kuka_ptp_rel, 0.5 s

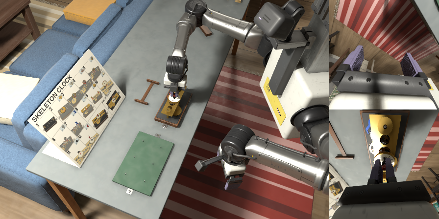R joints 94 45 -98 116 -90 84 0, 464 -180 907, 0 0 -100, -95 32 0, 11. L joints -15 129 26 125 125 -74 44, 377 311 1086, 0 0 -100, 0 -100 0, 94. Torso joints 402. Base. Camera 629 693 1946, -8 -60 -80, -99 13 0

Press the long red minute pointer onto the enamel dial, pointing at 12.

R: PTP_REL {A1 -0.53, A2 -0.18, A3 -1.37, A4 -0.13, A5 -1.06, A6 -1.43, A7 0.11}
R: GRIP(1.7)
L: PTP_REL {A1 -0.17, A2 -0.08, A3 -0.18, A4 0.23, A5 -0.33, A6 0.31, A7 0.14}
SET_torso({t1 2.7})
